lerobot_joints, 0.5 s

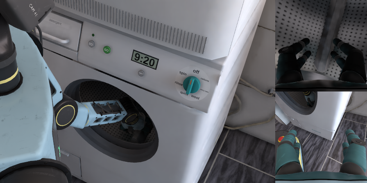R joints -10 21 -17 92 80 -54 7, 379 -65 428, 23 83 -51, 95 -30 -5, 112, tips 19 -66 131, 19 66 131, -19 66 131, -19 -66 131. L joints 11 -4 30 53 -26 -35 139, 455 399 269, 35 32 -88, 85 -50 16, 54, tips 19 35 131, 19 -35 131, -19 -35 131, -19 34 131. Torso joints 412. Camera 100 -496 1420, 25 66 -71, 95 -30 6
{"right_j1.pos": -10.4, "right_j2.pos": 21.1, "right_j3.pos": -17.4, "right_j4.pos": 91.9, "right_j5.pos": 79.6, "right_j6.pos": -54.4, "right_j7.pos": 7.3, "right_grip.pos": 100, "right_thumb_x.pos": 18.6, "right_thumb_y.pos": -65.8, "right_thumb_z.pos": 131.2, "right_index_x.pos": 18.6, "right_index_y.pos": 65.7, "right_index_z.pos": 131.2, "right_middle_x.pos": -18.6, "right_middle_y.pos": 65.7, "right_middle_z.pos": 131.2, "right_ring_x.pos": -18.6, "right_ring_y.pos": -65.7, "right_ring_z.pos": 131.2, "left_j1.pos": 10.8, "left_j2.pos": -4.0, "left_j3.pos": 29.7, "left_j4.pos": 52.8, "left_j5.pos": -25.9, "left_j6.pos": -34.6, "left_j7.pos": 139.3, "left_grip.pos": 48, "left_thumb_x.pos": 18.7, "left_thumb_y.pos": 35.4, "left_thumb_z.pos": 130.9, "left_index_x.pos": 18.6, "left_index_y.pos": -34.6, "left_index_z.pos": 131.2, "left_middle_x.pos": -18.6, "left_middle_y.pos": -34.6, "left_middle_z.pos": 131.2, "left_ring_x.pos": -18.6, "left_ring_y.pos": 33.5, "left_ring_z.pos": 130.9, "t1.pos": 412.2}

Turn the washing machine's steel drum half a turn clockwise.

{"right_j1.pos": -10.4, "right_j2.pos": 21.1, "right_j3.pos": -17.4, "right_j4.pos": 91.9, "right_j5.pos": 79.6, "right_j6.pos": -54.5, "right_j7.pos": 7.3, "right_grip.pos": 100, "right_thumb_x.pos": 18.6, "right_thumb_y.pos": -65.8, "right_thumb_z.pos": 131.2, "right_index_x.pos": 18.6, "right_index_y.pos": 65.7, "right_index_z.pos": 131.2, "right_middle_x.pos": -18.6, "right_middle_y.pos": 65.7, "right_middle_z.pos": 131.2, "right_ring_x.pos": -18.6, "right_ring_y.pos": -65.7, "right_ring_z.pos": 131.2, "left_j1.pos": 11.1, "left_j2.pos": -1.1, "left_j3.pos": 26.7, "left_j4.pos": 49.9, "left_j5.pos": -46.6, "left_j6.pos": -47.6, "left_j7.pos": 143.5, "left_grip.pos": 49, "left_thumb_x.pos": 18.6, "left_thumb_y.pos": 34.9, "left_thumb_z.pos": 131.0, "left_index_x.pos": 18.6, "left_index_y.pos": -35.5, "left_index_z.pos": 131.1, "left_middle_x.pos": -18.6, "left_middle_y.pos": -35.5, "left_middle_z.pos": 131.1, "left_ring_x.pos": -18.6, "left_ring_y.pos": 31.7, "left_ring_z.pos": 130.9, "t1.pos": 412.2}
